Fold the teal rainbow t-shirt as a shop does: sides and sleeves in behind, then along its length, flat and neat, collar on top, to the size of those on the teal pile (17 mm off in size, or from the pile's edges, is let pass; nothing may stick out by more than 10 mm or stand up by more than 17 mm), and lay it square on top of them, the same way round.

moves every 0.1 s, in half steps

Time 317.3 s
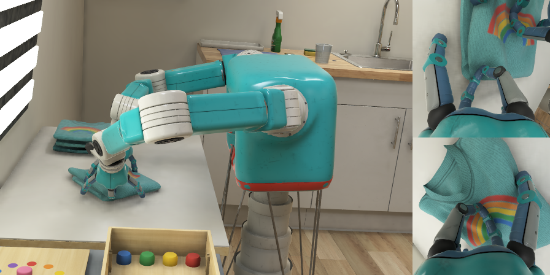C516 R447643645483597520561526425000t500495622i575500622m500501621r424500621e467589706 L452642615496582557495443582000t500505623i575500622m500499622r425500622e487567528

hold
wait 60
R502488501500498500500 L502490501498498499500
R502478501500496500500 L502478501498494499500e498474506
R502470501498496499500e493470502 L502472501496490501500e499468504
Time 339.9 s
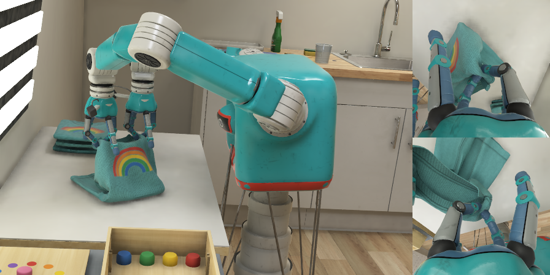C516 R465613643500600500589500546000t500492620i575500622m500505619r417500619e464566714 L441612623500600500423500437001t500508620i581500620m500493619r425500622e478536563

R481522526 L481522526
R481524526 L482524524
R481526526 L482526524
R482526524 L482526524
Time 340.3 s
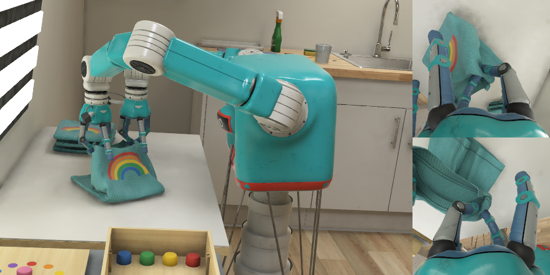C516 R460619649500600500589500546000t500492620i575500622m500505619r417500619e464569720 L437618628500600500423500437001t500508620i581500620m500493619r425500622e475541570

R481526526 L480526523
R482526524 L482526524
R483526522 L483526522
R483526522 L483526520
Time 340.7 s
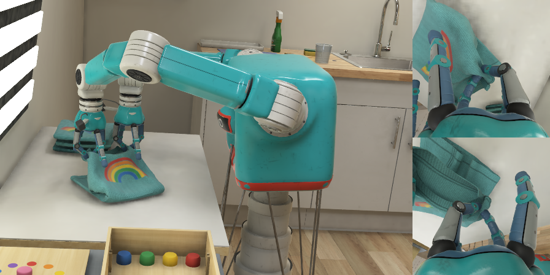C516 R456625653500600500589500546000t500492620i575500622m500505619r417500619e464573725 L433624633500600500423500437001t500508620i581500620m500493619r425500622e472547576

R485528522 L485526521
R486526519 L488524519
R488524517 L488526517
R489524515e502508513 L489524515
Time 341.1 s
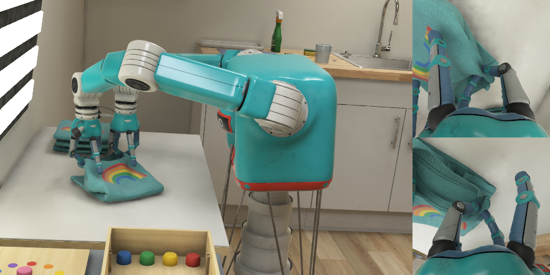C516 R453632658500600500589500546000t500492620i575500622m500505619r417500619e465576729 L429631638500600500423500437001t500508620i582500620m500493619r425500622e471553582

R489522513 L489522513
R491520514 L493520510
R492520512 L493520510
R495518509 L493518510
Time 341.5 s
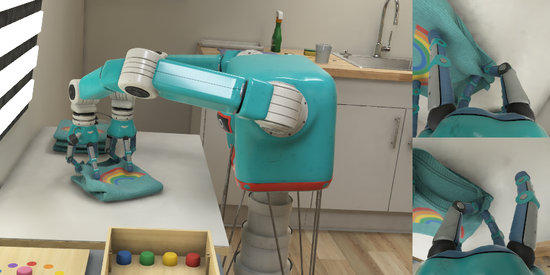C516 R451637660500600500589500546000t500492620i575500622m500505619r417500619e465578731 L427636640500600500423500437001t500508620i582500620m500493619r425500622e470558586

R496516507 L495516509
R496508505 L497506503
L499500502
R502498501 L502498501
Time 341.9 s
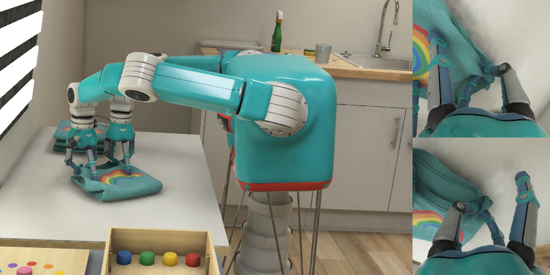C516 R450639661500600500589500546000t500492620i575500622m500505619r417500619e466580732 L426638641500600500423500437001t500508620i582500619m500494619r425500622e470560588

hold
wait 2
R502496501 L500494500
R503488499499500504500 L503486499501500498500
R503478499498500506500 L503478499503500497500
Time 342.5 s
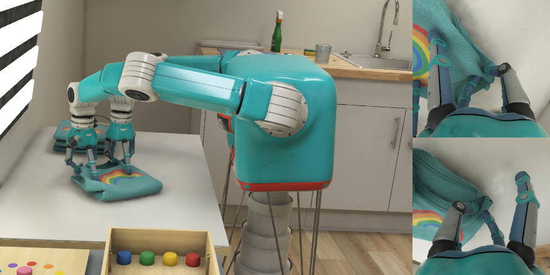C516 R450639662500600500589500546000t500492620i575500622m500505619r417500619e466579732 L427638641500600500423500437001t500508620i582500619m500493619r425500622e470560588

R503470497496500505500 L503472499506500495500
R503468497496500507500 L504470499506500494500
R504466495496500507500 L505466497504500493500
R502466494495500509500 L508464496504500493500
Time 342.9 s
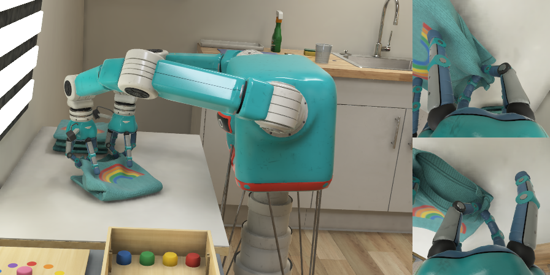C516 R450632661494600497589507546000t500492620i575500622m500505619r417500619e466576733 L427631641505600504423506437001t500508620i582500619m500493619r425500622e470558585

R504466493495500509500 L509464497507500492500
R505464491495500509500 L509464497507500490500
R505462489495500511500 L510464495509500490500
R506464487493500515500 L514464494510500488500
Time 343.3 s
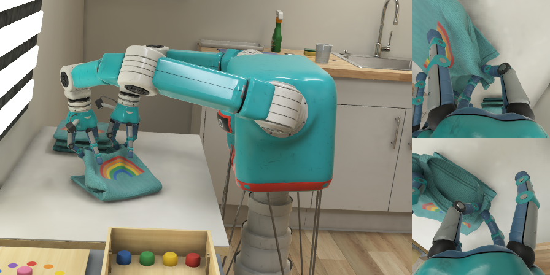C516 R450625659487599493588515545000t500492620i575500622m500505619r417500619e466573734 L429624640511599510424515437001t500508620i582500619m500493619r425500622e470555582

R507464483493500515500 L518464491511500487500
R508464482493500515500 L518466491511500487500
R511466478491500516500 L521468488511500487500
R512468476491500516500 L523468486511500487500
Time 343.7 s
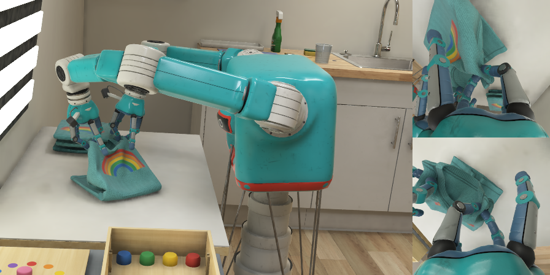C516 R451619655477597488586526544000t500492620i575500622m500505619r417500619e465569733 L432618638520597516425526439001t500508620i582500619m500493619r425500622e471553576

R512468474493500515500 L524466484511500487500
R515468473493500515500 L526466483511500487500
R517468472494500513500 L527468481510500488500
R520470471494500513500 L527470479509500490500
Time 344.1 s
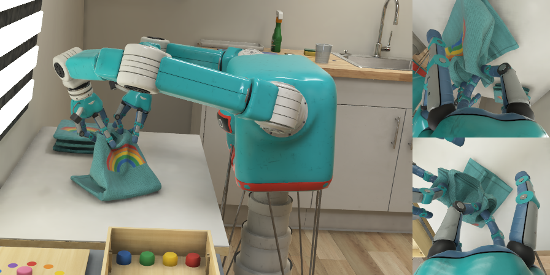C516 R454611649465592482582539542000t500492621i575500622m500505619r417500619e465566729 L438610634530592525429539442001t500508620i583500619m500493619r425500622e472552568

R520472469494500513500 L529474475507500490500
R521476467495498511500 L529478474507500490500
R522484469495500509500 L529482474507500492500
R522488469496500507500 L529488474506500494500
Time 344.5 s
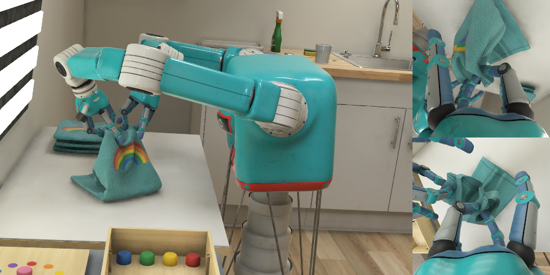C516 R458607641458588479578547540000t500492621i575500622m500505619r417500619e464563723 L445606629536588530432547444001t500508620i583500619m500493619r425500622e474551559

R525492468496500505500 L529492474504500495500e513492464
R525494468 L527492473e515488467
R524494470499500504500 L525492472501502498500
R524494472 L525496472503500497500
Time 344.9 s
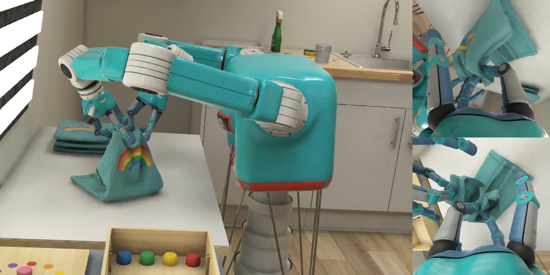C516 R462606635456587477577550539000t500492621i575500622m500505619r417500619e464562715 L450604623538587531433549445001t500508620i583500619m500493619r425500622e477549551

R522496476499500502500 L523496474
R519498479 L520496477
R512498487499500502500 L512496487m500530473
hold
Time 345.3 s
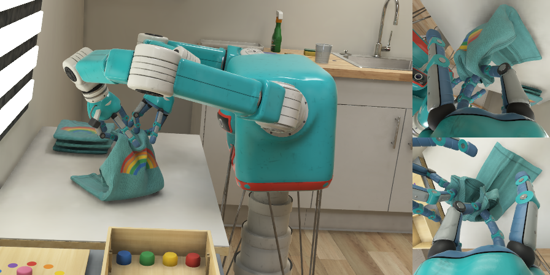C516 R467605630454586477576551539000t500492621i575500622m500505618r417500619e464561709 L454604618539586533434551445001t500508620i583500619m500493619r425500622e480548545

Rm500472474
hold
hold
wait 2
R498500508 L496502507
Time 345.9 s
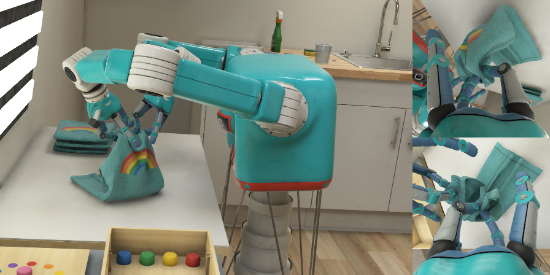C516 R467605630454586477576552539000t500492621i575500622m500505618r417500619e464561709 L454604618540586532434551445001t500508620i583500619m500493619r425500622e480548545

R491506514 L491506514
R486510519 L488510519
R485510521 L485510521
R482512524 L482514524
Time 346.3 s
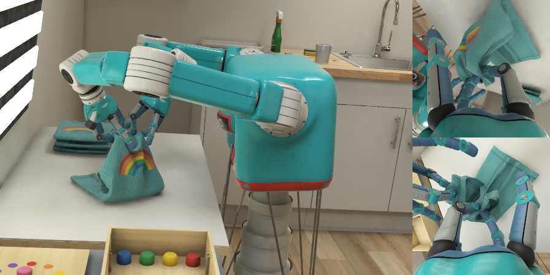C516 R464608634454586477576552539000t500492621i575500622m500505618r417500619e464563714 L451607622540586532434551446001t500508620i583500619m500493619r425500622e477550550

R481516526 L481516526
R481520528 L481520526
R481522528 L480522525
R480524525 L479524527
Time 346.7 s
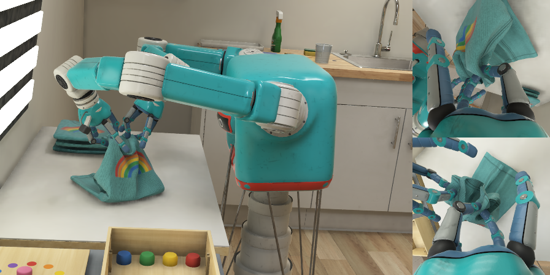C516 R459612639454586477576552539000t500492621i575500622m500505618r417500619e464566721 L446612627540586532434551445001t500508620i583500619m500493619r425500622e474554557

R480526525 L481526528
R481528528 L481528526
R480528525 L482528524
R482528524501500498500 L482526524499500502500
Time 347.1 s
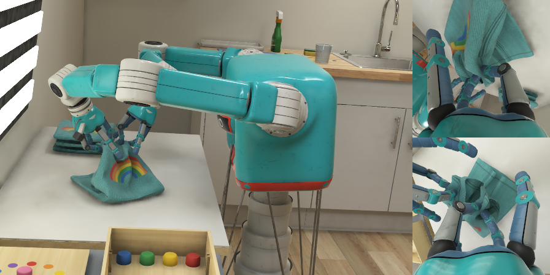C516 R454619645454586477576552539000t500492621i575500622m500505618r417500619e464570728 L442618633540586532434551446001t500508620i583500619m500493619r425500622e471559565

R485526522 L483526522
R487524521501500498500 L484526518499500502500
R488522519501500498500 L486524517499500504500
R489520515501500498500 L489520515
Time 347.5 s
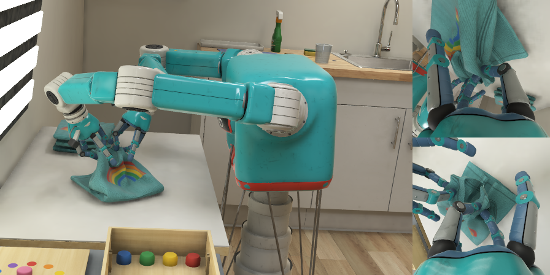C516 R451625649455587477577550539000t500492621i575500622m500505618r417500619e465573733 L438624637539586532433550445001t500508620i583500619m500493619r425500622e469564572

R491518514 L489518513497500503500
R494516513501500498500 L491514510
R495512511 L493512508
R496506505
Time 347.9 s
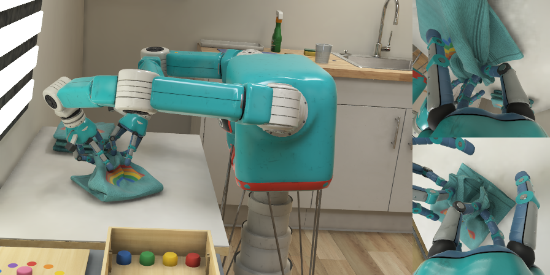C516 R449629652457587477578549540000t500492621i575500622m500505618r417500619e466576736 L436628640538588531432548445001t500508620i583500619m500493619r425500622e469567576

R499500502
L502496501
hold
hold
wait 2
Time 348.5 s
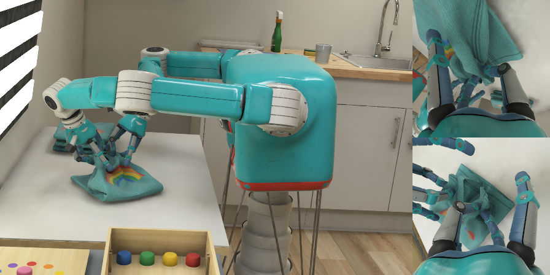C516 R449630653457587477578549540000t500492621i575500622m500505618r417500619e466576736 L435629640537588531432548445001t500508620i583500619m500493619r425500622e469567577

R499504504503500499500 L497504503499500502500
R497512510504500495500 L494512506497500503500
R496516511502500492500 L493516508496500505500
R496516513502500492500 L493516510496500507500
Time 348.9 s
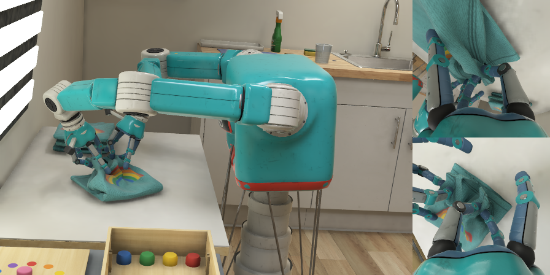C516 R448633655460589479580545541000t500492621i575500622m500505618r417500619e467577737 L434632642535589529431545444001t500508620i583500619m500493619r425500622e469568579

R498516514505500491500 L489516507493500510500
R500514515508500488500 L490514505490500512500
R502510513509500484500 L489510503487500515500
R505506512510500482500 L491508503486500517500
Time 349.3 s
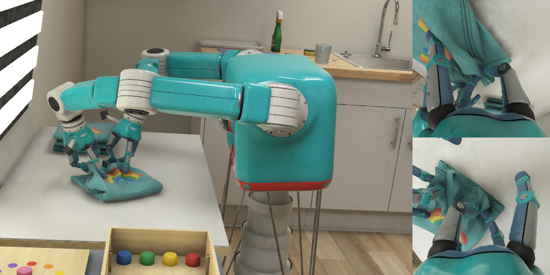C516 R448637658470594485584534543000t500492621i575500622m500505618r417500619e467577738 L431636642526594521427534440001t500508620i583500619m500493619r425500622e469568583

R505506512510500480500 L491506503486500519500
R503506511510500480500 L490504499486500519500
R503504509510500480500 L492504500484500518500
R503502509511500478500 L494504500484500518500
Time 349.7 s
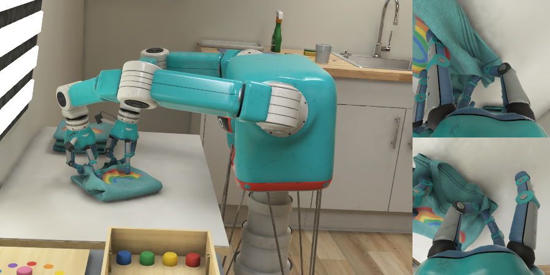C516 R449638660485599492588517545000t500492621i575500622m500505619r417500619e466577736 L428637642513599510424516437001t500508620i583500619m500493619r425500622e469564586

R504502508510500480500 L496504501486502517500
R505502506510500482500 L494502498488500517500
R505502506509500486500 L495500496489500513500
R505500506506500487500 L497498497490500512500
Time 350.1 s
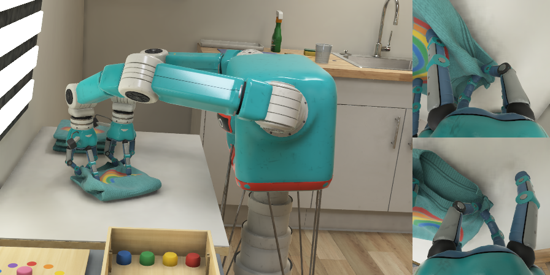C516 R450640662498600499589503546000t500492621i575500622m500505619r417500619e466577733 L427639642502600501423502437001t500508620i583500619m500494619r425500622e470561588

hold
hold
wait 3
R502500501 L499498497t500479484i503500498m500528476r498500500
R502502501 L497498497t500488492i504500497m500517488r492500496
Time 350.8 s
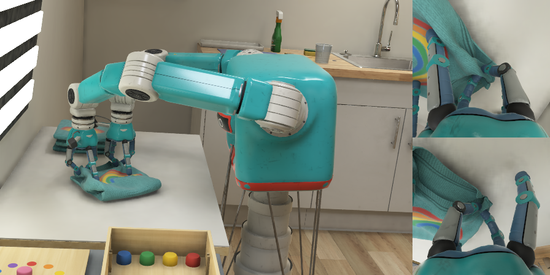C516 R450640662500600500589500546000t500492621i575500622m500505619r417500619e465577733 L426639641500600500423500437001t500508620i583500619m500494619r424500622e470560589

R502504501 L497498497t500504500i509500493m500496500r486500492
R502504501 L497494497t500509503i508500494m500488504r485500490
R502504501 L497486497503500499500t500514503i508500494m500483504
R500504500 L499478497504500495500t500510503i505500496m500486504r492500494
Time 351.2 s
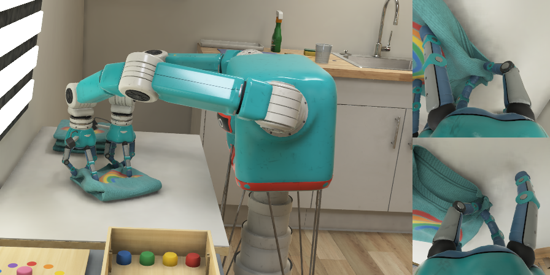C516 R450641662500600500589500546000t500492621i575500622m500505618r417500619e466578733 L425638641500600501423501437019t500517623i589500615m500484622r410500613e470560588

R500504500 L501472498504500495500t500506501
R502502501 L501470498506498494500t500503500i503500497m500496500r497500497
L499470497507498492500i504500497m500499500r498500498
L499474496507498492500t500503500m500498500
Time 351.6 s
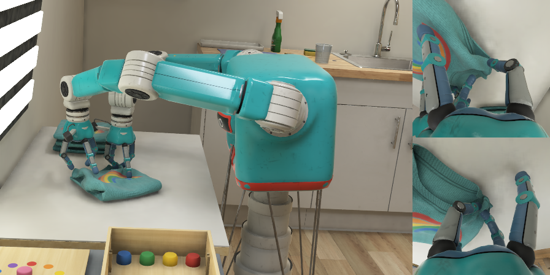C516 R450642662500600500589500546000t500492621i575500622m500504618r417500618e466578732 L425632640506600505424508436034t500523623i590500614m500476623r405500609e470559587

L500478492509496492500m500498500r499500500
L502480488509494490500t500503500i503500497m500496500
L504484480512494487500t500503500i503500497
L504484474512494487500t500503500i503500497m500497500
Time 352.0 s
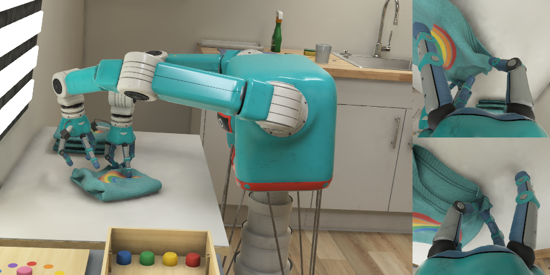C516 R450642662500600499589500546000t500492621i575500622m500504618r417500618e466578732 L425628638513598513427518434040t500527623i593500612m500473623r404500608e470559582

L506484466512492487500t500504500i502500498m500496500
L509486463512492487500
L512490462513494485500t500504500m500496500
L512492462513494485500i504500496m500497500
